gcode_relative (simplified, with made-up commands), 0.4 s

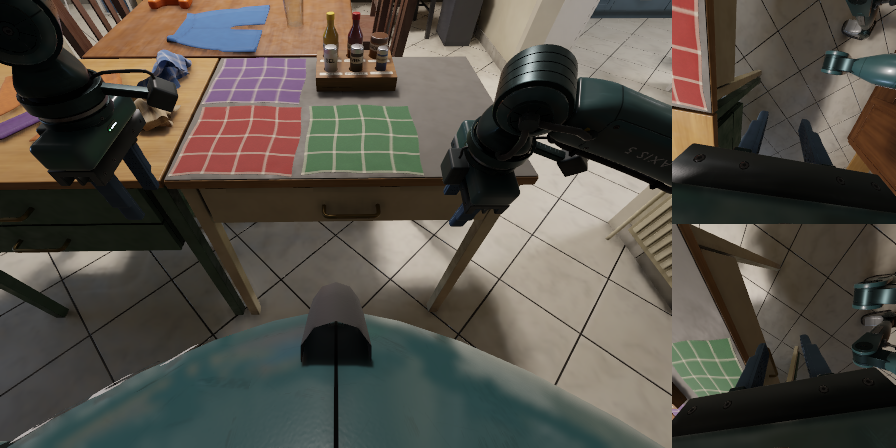R 418 -183 828, 21 0 -98, -98 0 -21, 45. L 385 260 881, 0 0 -100, -100 0 0, 44. Base. Head 0 52. Camera 104 0 1180, 62 0 -79, 0 -100 0

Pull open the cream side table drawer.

T1 G91 G1 X26.4 Y71.7 Z-41.3 A0.0 B-9.1 C0.6 S32.8
